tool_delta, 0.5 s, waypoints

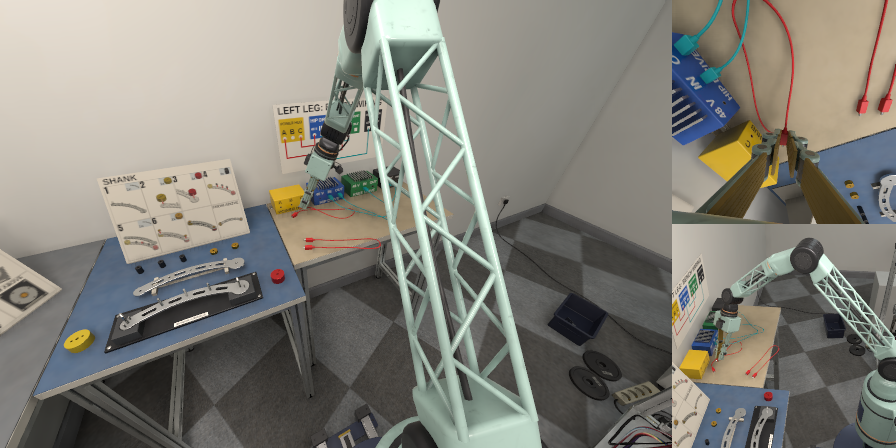R -133 533 887, -39 92 7, -18 0 -98, 13. Base. Camera 614, 0 59 81, 100 0 0

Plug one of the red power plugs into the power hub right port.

R506497502527500561487 B500500500
